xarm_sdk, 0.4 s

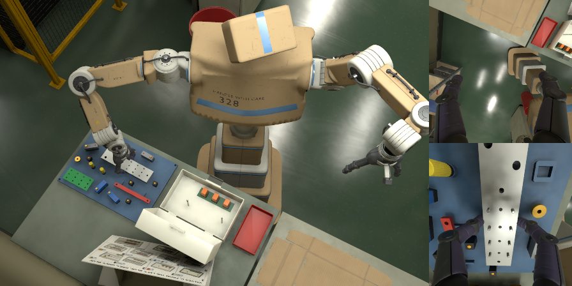R 208 -484 22, 0 0 -100, -90 43 0, 50, tips 0 -34 146, 0 33 146. L 378 373 517, 0 0 -100, 0 -100 0, 126, tips 0 75 146, 0 -74 147. Base. Camera 882 -37 1718, -43 -5 -90, -8 100 -1
right.set_servo_cartesian([208.4, -484.3, 22.3, 179.9, 0.3, -115.3])
right.set_gripper_position(335)
right.move_thumb(0.0, -33.8, 145.8)
right.move_index(0.0, 32.5, 146.1)
left.set_servo_cartesian([377.8, 372.6, 517.0, 180.0, 0.1, 0.0])
left.set_gripper_position(850)
left.move_thumb(0.0, 74.5, 146.0)
left.move_index(0.0, -74.1, 146.5)
base.move(0.0, 0.0, 0.0)

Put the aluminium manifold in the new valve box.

right.set_servo_cartesian([210.7, -480.8, 35.2, 179.8, 0.3, -115.3])
right.set_gripper_position(229)
right.move_thumb(0.0, -3.1, 135.5)
right.move_index(0.0, -8.5, 129.0)
left.set_servo_cartesian([378.0, 372.0, 517.1, 179.9, 0.0, 0.0])
